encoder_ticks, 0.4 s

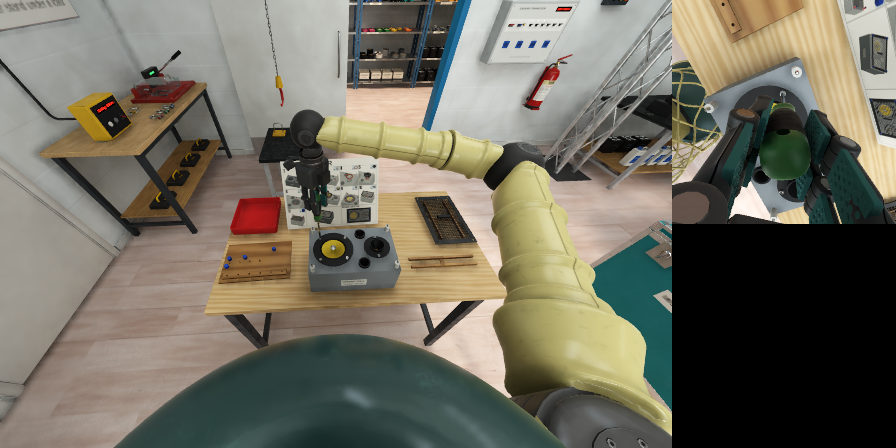R joints 89 30 98 111 -88 -97 32, 645 10 314, 0 -1 -100, 76 -65 0, 30. Torso joints 761. Base. Head -5 48. Camera 128 -7 787, 67 -6 -74, -9 -100 0
3061,2394,3159,3316,1047,940,2408,30,761,0,0,2048,1991,2595

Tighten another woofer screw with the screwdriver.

3039,2397,3161,3319,1027,942,2942,0,777,0,0,2048,1992,2595
